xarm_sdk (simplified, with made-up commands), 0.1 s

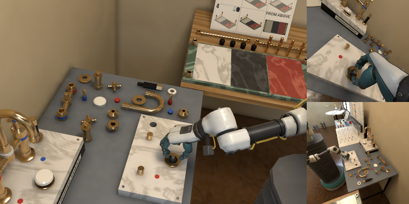R 302 -359 67, 4 -2 -100, 94 -34 4, 32, tips 15 23 124, 23 70 125, 7 70 125, -10 40 66, -21 39 59. Base. Camera 504 299 938, -12 -72 -69, -99 9 8
arm.set_servo_cartesian([302.4, -358.7, 66.8, 177.4, 0.0, 69.9])
arm.set_gripper_position(282)
arm.move_thumb(14.8, 23.0, 123.9)
arm.move_index(23.4, 69.8, 125.2)
arm.move_middle(6.6, 70.0, 124.9)
arm.move_ring(-9.9, 40.1, 65.9)
arm.move_little(-21.3, 38.7, 59.4)
base.move(0.0, 0.0, 0.0)

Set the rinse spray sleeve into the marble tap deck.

arm.set_servo_cartesian([302.4, -359.1, 80.2, 177.5, 0.0, 70.0])
arm.set_gripper_position(281)
arm.move_thumb(14.7, 23.2, 123.9)
arm.move_middle(6.6, 70.7, 124.9)
arm.move_ring(-10.0, 40.0, 65.3)
arm.move_little(-21.0, 38.8, 59.2)
base.move(0.1, -0.1, 0.0)
